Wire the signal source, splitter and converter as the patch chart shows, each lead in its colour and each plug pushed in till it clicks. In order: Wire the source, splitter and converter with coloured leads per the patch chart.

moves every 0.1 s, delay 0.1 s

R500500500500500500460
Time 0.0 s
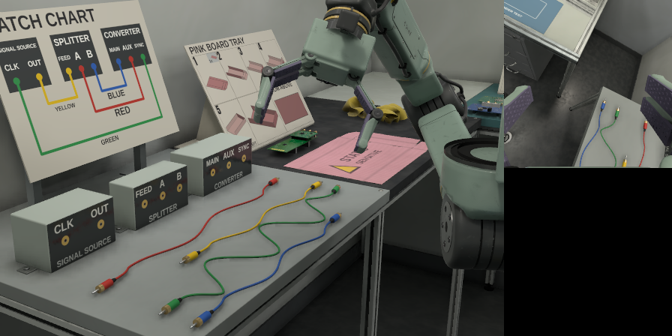C518 R518553455467573440406471516120e581566546

R495504503500500500460
R487509507500501499460
R475516512500502498460
R465522517500503498460
R460527520502504498460
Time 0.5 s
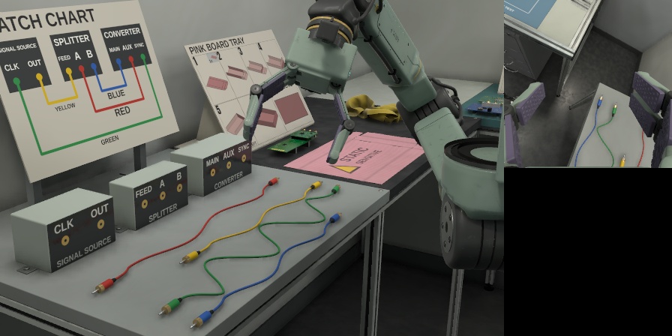C518 R511557458467574441405473518095e579568547

R458528521503505498460
R457529521505506498460e490500500
R458529521506507498460e490496499
R458529521508508499465e489492498
R457530521509508499500e487492498
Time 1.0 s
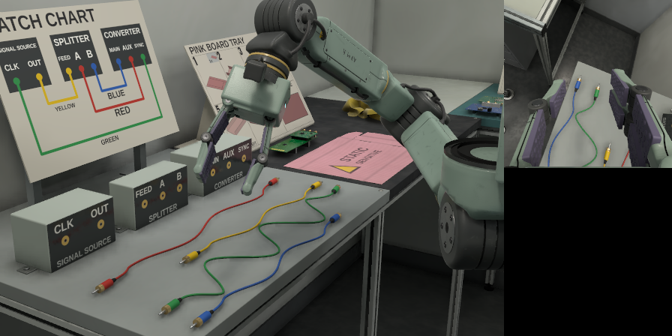C518 R489572468466579448406476525049e573571547

R458531520509508500500e485490496
R458531520509509500500
R459531520508510500500
R461532519507511500500
R462535519506512500500
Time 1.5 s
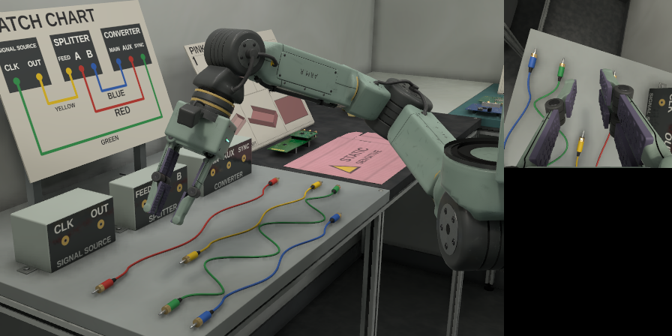C518 R468588478461585465410473534028e565567545

R463537519503512500500
R470534516500512500500
R480527511498510499500
R489517506499507499500
R496507502500504500500
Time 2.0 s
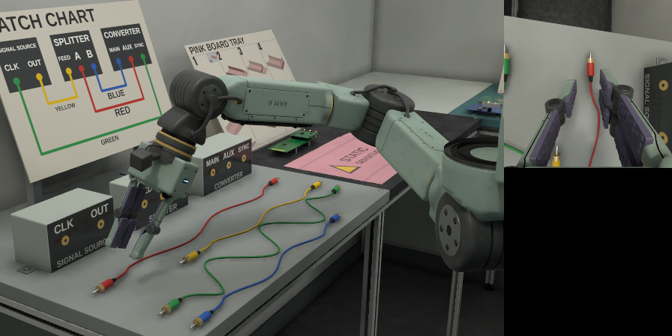C518 R453604486458587475417474550028e557569544

hold
hold
R499500500500500499500
R494503497503500494500
R489507494507500488500
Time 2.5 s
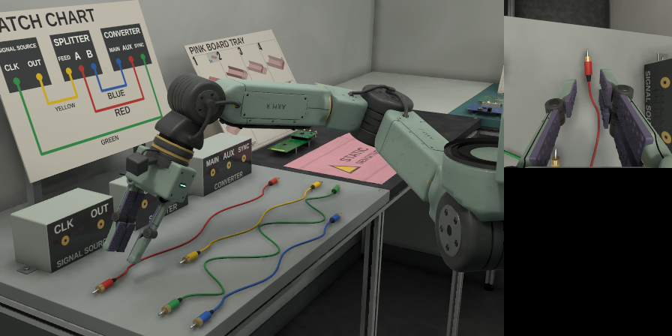C518 R453605486458588476418475552028e557569544

R487508492509499485500
R488509493509500484500
R491509495509500484500
R493509496510500484500
R495509497510500484500
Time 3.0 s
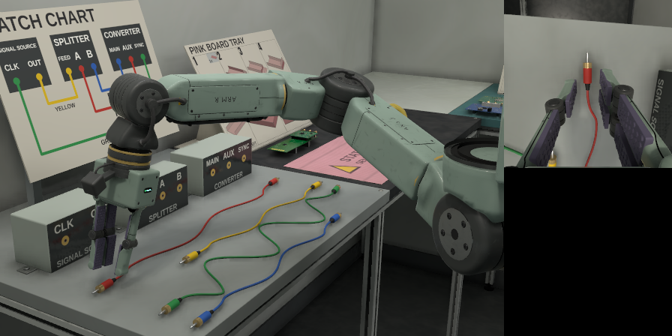C518 R447610483484598490413491549028e538560534

R496510498509500486500
R498511499505500491500
R499512499
R500508500
hold
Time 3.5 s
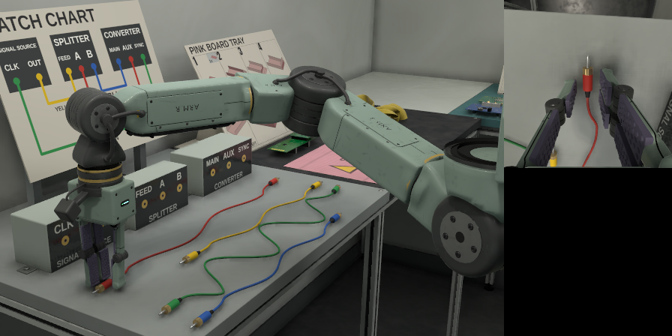C518 R446615482500600500412501548028e525558525

hold
hold
R500500500500500500473
hold
hold
hold
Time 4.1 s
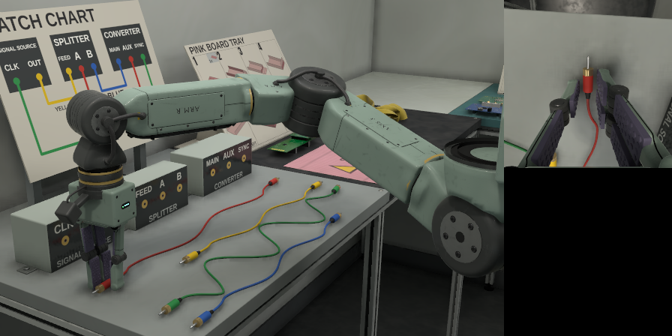C518 R446615482500600500412500548017e525558526

hold
hold
hold
hold
R500496501500501501500
R501488502500503501500
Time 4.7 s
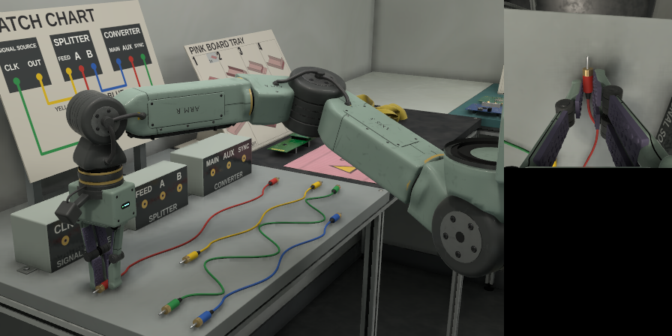C518 R446615482500600500412500548011e525558526

R503482504501507503500
R505480507501512506500e516490507
R508481510501515509500e522497514
R509484513501515511500e525501517
R510487514502515512500e528498516
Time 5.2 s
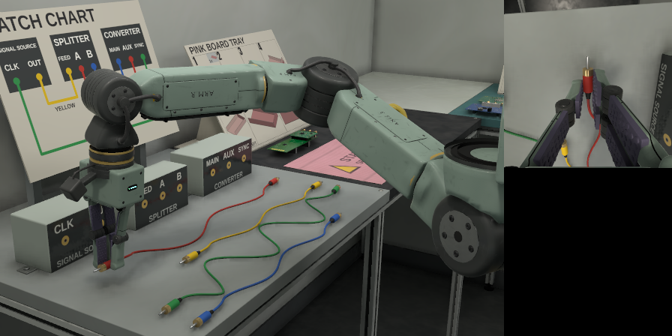C518 R448607485492600501421493561011e531555528

R511489515503514513500e529503517
R512490517503514514500e529509518
R512492519502514514500
R513493521502514513500
R514493522502514512500
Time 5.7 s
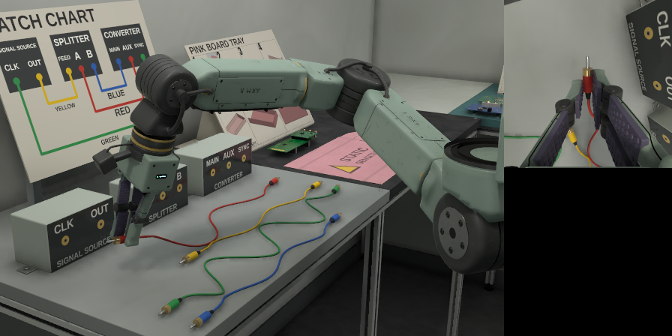C518 R453602493470595510443473578011e546557537

R515495524501515511500
R516496528500516511500
R517497532499517509500
R517499534497517506500
R517501536495518504500
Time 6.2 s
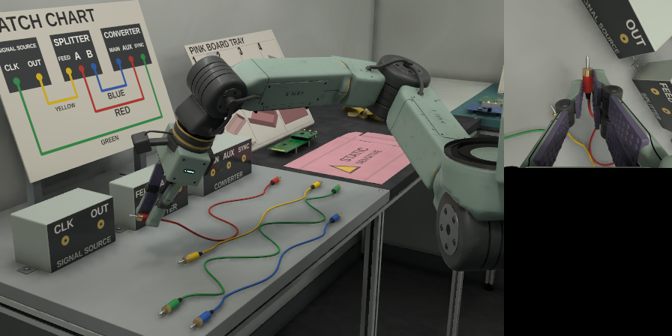C518 R461599507456587522473464589011e564556542

R517503537494518504500
R516504537494518504500
R513506535493517504500
R511508534493518505500
R509510533492518506500
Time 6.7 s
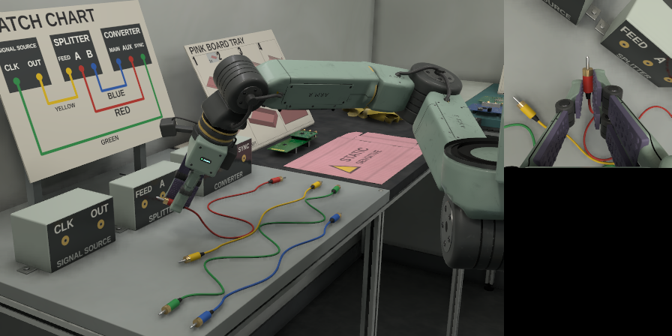C518 R469600525456586526505473596011e578560545

R506511529492517506500
R503512528492517506500
R499513525492517505500
R496514521492516505500
R493513517492515505500
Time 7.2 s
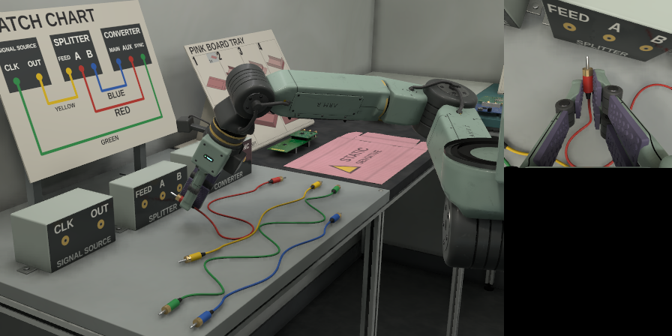C518 R472606540456586527536489593011e585568546

R492511512494512504500
R494507507496508503500
hold
hold
hold
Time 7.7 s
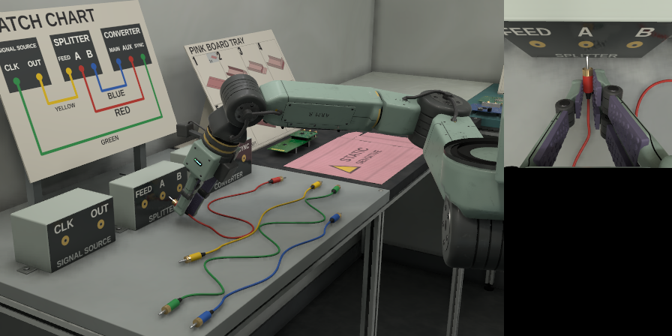C518 R469611546456586527552500585011e584572547

hold
R499498500497500494500
R498495500493501488500
R497493501490501484500
R497493501489501483500
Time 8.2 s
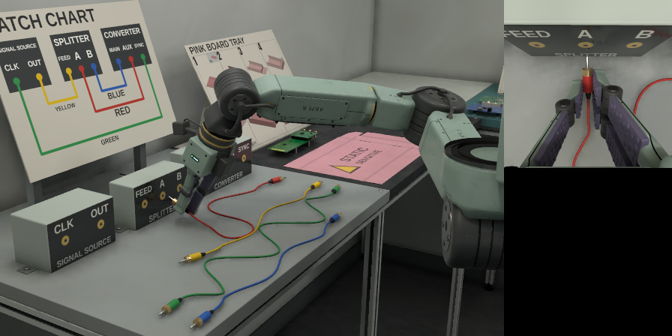C518 R469610546463590523553500585011e580569547

R497493501489501482500
R496494501490501483500
R495493501490501484500
R496494502491501486500
R496496502495501491500
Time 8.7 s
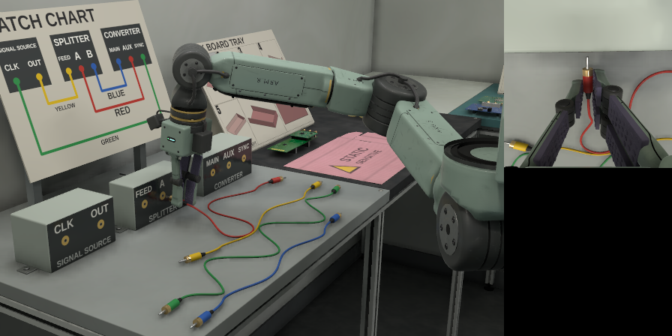C518 R467606546491600505554501584011e561564544

R496499502
R496500502500500499500
R496500503
R493500504
R491500506
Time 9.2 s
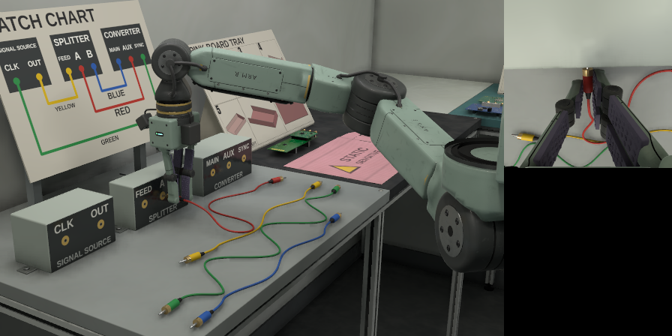C518 R465605547501600500555500584011e553563542

R490500506
R491500506
R492500505
hold
hold
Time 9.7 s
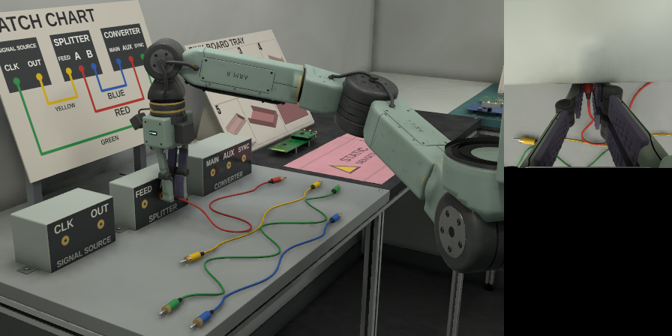C518 R462605549502600499555500584011e549563540

R499500501
R501500499
R502500499
hold
hold
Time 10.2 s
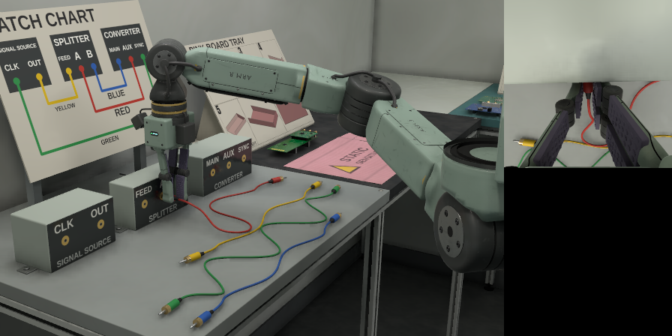C518 R463606549500600500555500583011e551563541

R501499499500500500517
hold
hold
R501500500
hold
hold
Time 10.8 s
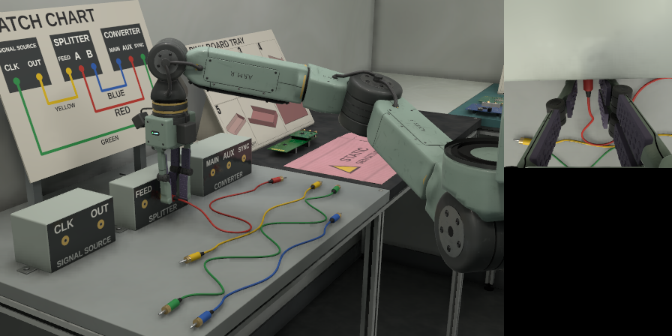C518 R463605548500600500555500583028e551563541

R500499500
R503493498502501502500
R507487496503502504500
R510485496505507506500
R510488497505513508500e524496505
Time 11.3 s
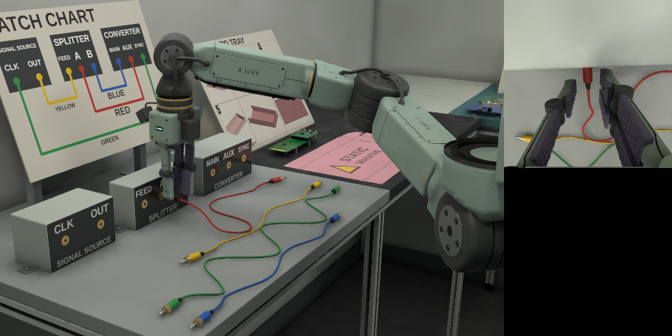C518 R465602547496600503557500582028e554561542

R510491498506516508500
R510493498506516508500
R511493499507516509500
R512494501507516509500
R513495503507515508500
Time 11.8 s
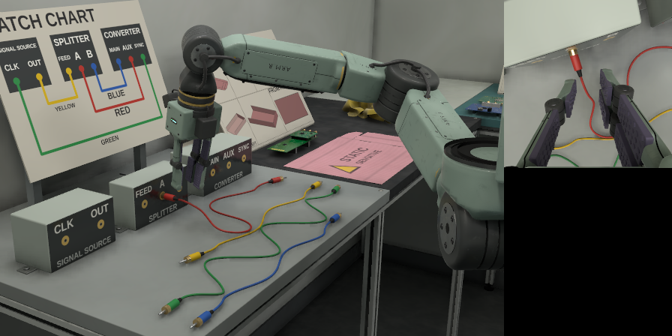C518 R470598546484597518577501564028e567558543

R514495504507516507500
R515495505507517505500
R515496508507517504500
R516497511506517503500
R518498513505518502500e508498499
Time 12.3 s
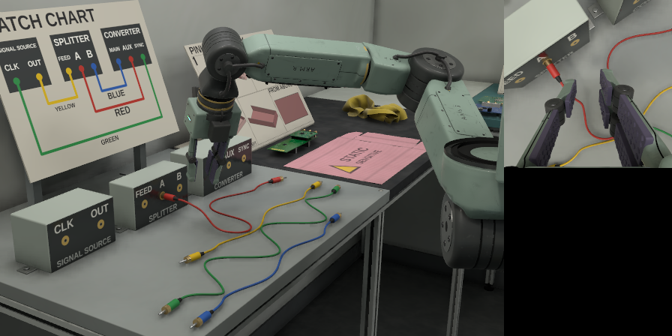C518 R478595549481592535592504539028e577553542

R519498516504519501500e504508503
R520499519503519500500e503506502
R521500522502519499500e504500500
R522500524502519499500
R521501525502519500500
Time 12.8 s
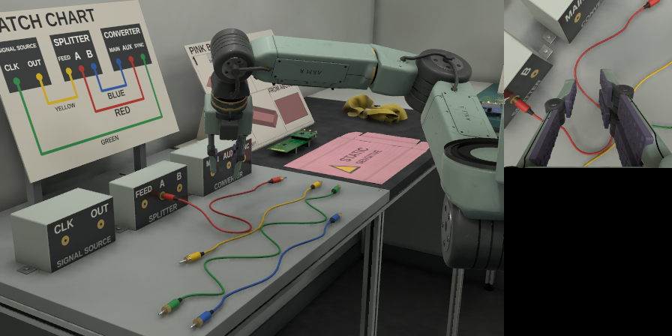C518 R488595559494589545600504507028e580554542

R521502528502519501500
R521503529502519502500
R521503530503519503500
R521504530503519503500
R519505530503518503500
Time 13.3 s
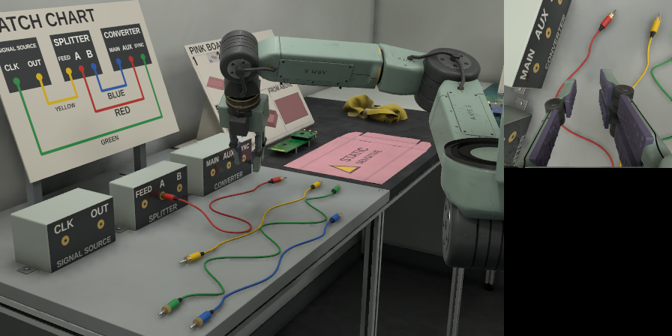C518 R499596574507587548596508473028e584553542

R517507530504518504500
R516508529504518505500
R514509526504518506500
R511510523504517507500
R507511519504517508500e501503501
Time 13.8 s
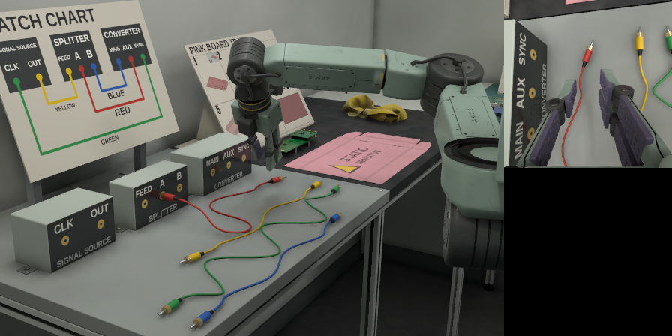C518 R507600588515586550581518444028e587555543

R505512516503517508500e500503501
R502510510503514507500
R500509505502509505500
hold
R500502501501502501500
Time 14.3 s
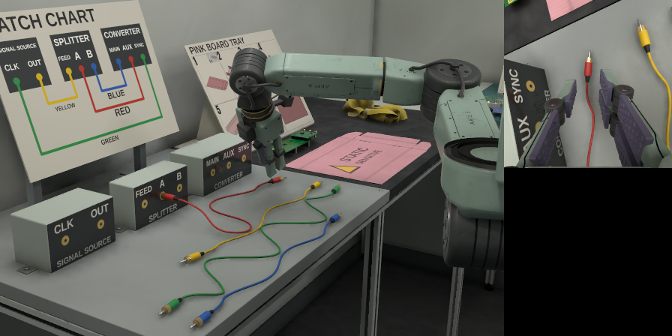C518 R509605594517585550563529428028e587558544

hold
R500500500500500500500
R500500500498499500500
R502503506493500502500
R504506512486500505500
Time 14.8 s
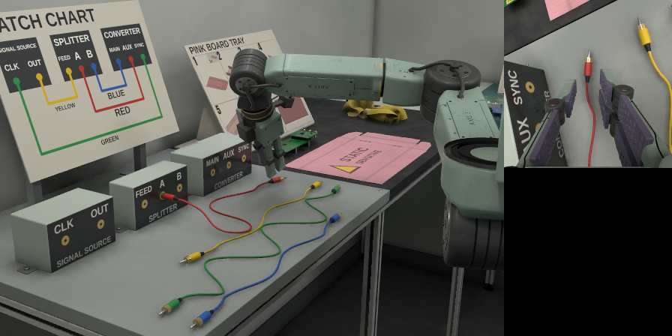C518 R509605594516586549563529428028e586558544

R505508514482500506500
R505508513482500507500
R503509510482500507500
R503510508482500506500
R502510506482500506500
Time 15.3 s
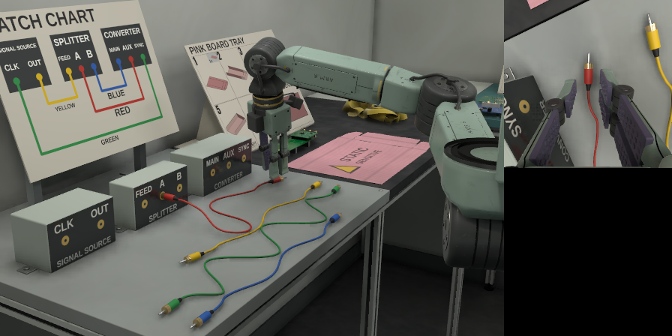C518 R511609601506598519560512421028e585565546

R501510504484500506500
R501511503490500504500
R501512501496500501500
R500508500
R500503500500500500500
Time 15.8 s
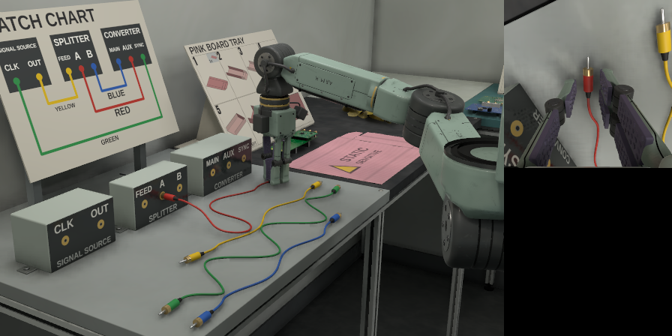C518 R512615602500600500560500420028e581571547

hold
hold
R500500500500500500472
hold
hold
hold
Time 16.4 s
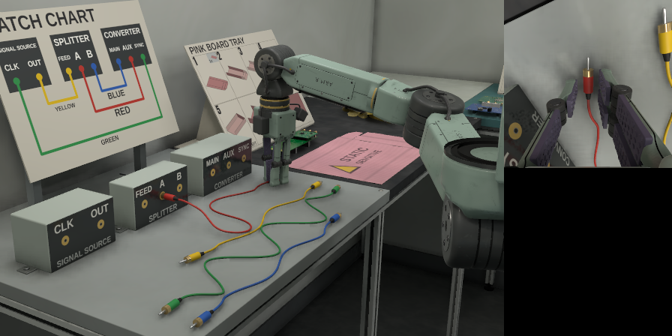C518 R512615602500600500560500420022e581571547

hold
hold
R500499500
R501493499501498500500
R502486498502495501500
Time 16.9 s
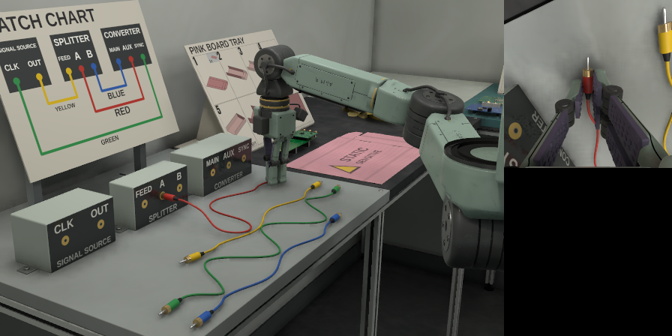C518 R512615602500600500560500420011e581571547

R502481497504490502500
R502482496506486502500
R502485496508484503500
R502486495510484504500
R502488494511484504500
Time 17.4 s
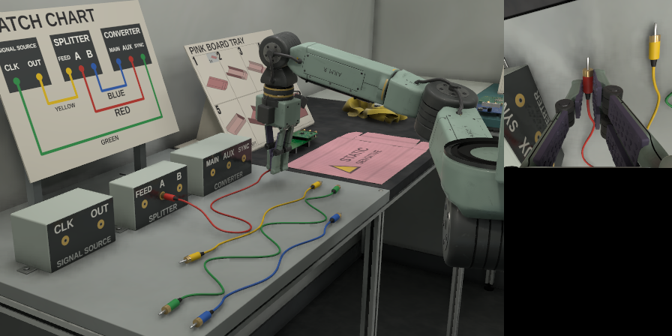C518 R512607601496600508574509433011e587568546

R501490494511485504500
R501491494511485504500
R501492494512485504500
R500493494512486504500
R500494494512485504500
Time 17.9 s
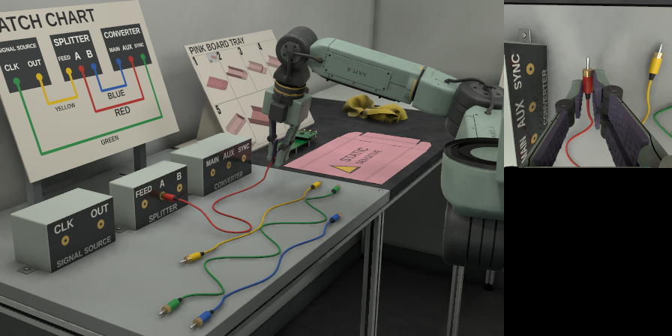C518 R513602598485595526588525459011e601567543

R500495494511485504500
R499495493510484503500
R498496493509483502500
R498497493508482500500
R497498494506482499500
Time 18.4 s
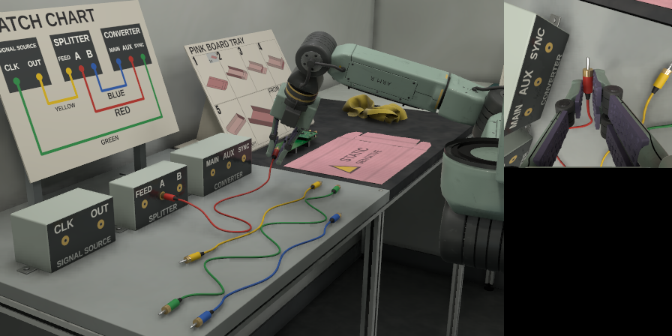C518 R513599594471588538593535491011e612570540

R496500494504482497500
R495502494504481496500
R494503495504481496500
R494504496505481497500
R493505496505482497500
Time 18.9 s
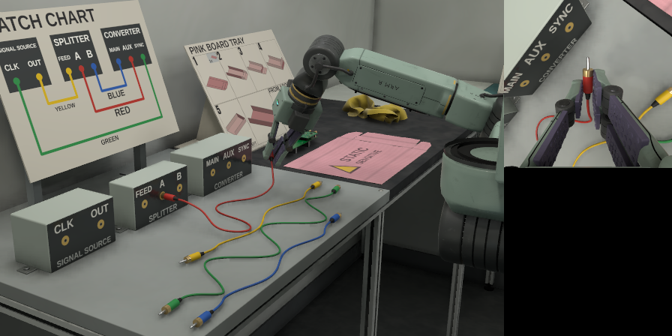C518 R511599591463586535592530525011e615573540

R493506497506482496500
R491508498506482496500
R491509500506482496500
R490510500507482496500
R490510502507482497500
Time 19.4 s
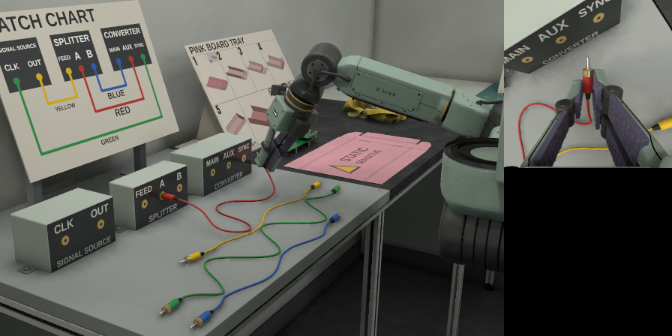C518 R507603590458586530580520556011e614576541

R489511503507483496500
R488512504508483496500
R487512504508483495500
R489510505507486496500
R492507504505490497500
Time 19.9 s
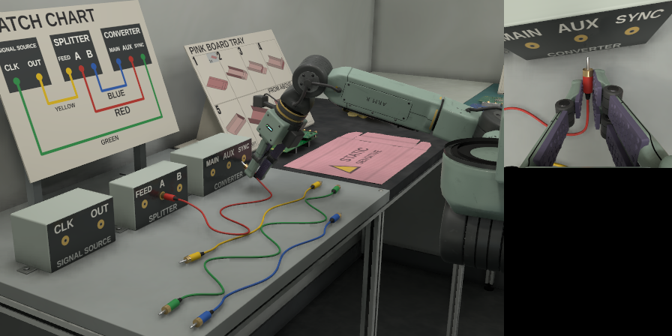C518 R501609591455585528560506580011e610580543

R496504503503495499500
hold
hold
hold
R499499500497500495500
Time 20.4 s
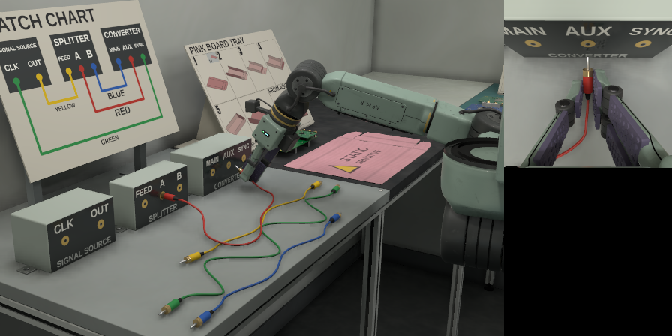C518 R499611593455585528553500585011e608581543

R499497501494500490500
R498495501492500487500
R498494501492500486500
R497494501491500485500
R496494502491500486500
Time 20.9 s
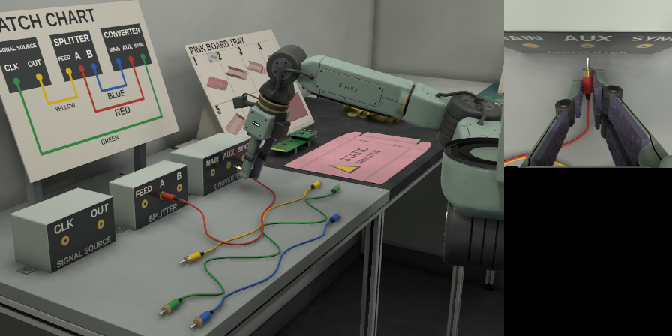C518 R498609593472594517552500585011e597573545

R496495502492501486500
R497495502492500486500
R497495502493500486500
R496495502493500488500
R496497502496500492500
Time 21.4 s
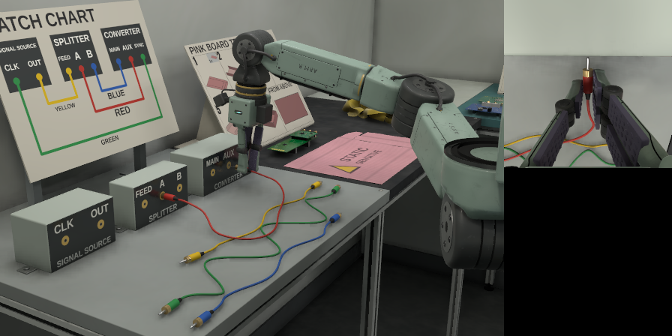C518 R496606594496600502553500585011e576566546

R497499502
R497500503
R495500503
R493500504
R492500505
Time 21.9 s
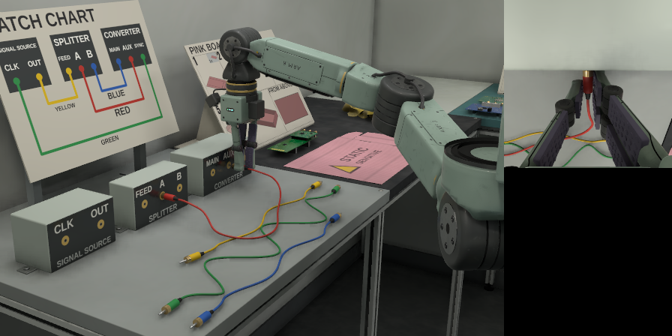C518 R494605595501600500553500585011e566564545

R490500506
R491500506
R492500505
hold
R495500503
